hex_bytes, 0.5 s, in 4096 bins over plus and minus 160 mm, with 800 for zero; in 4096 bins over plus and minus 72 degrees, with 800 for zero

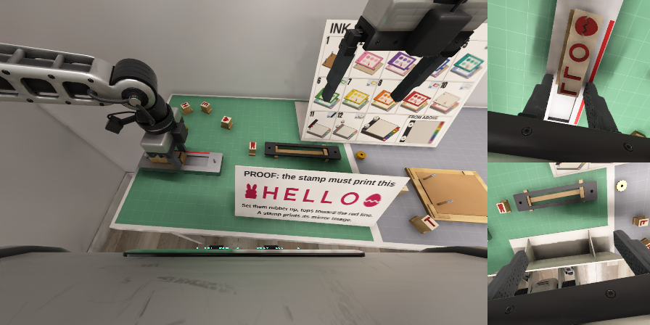R 202 173 241, 0 100 0, 100 0 0, 110. L -176 372 246, 0 100 0, 7 0 100, 40. Base. Head 0 59. Camera 417, 0 86 52, 100 0 0

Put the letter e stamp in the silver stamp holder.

8008008008008008000007DF94066D7F8801737900800800800800800
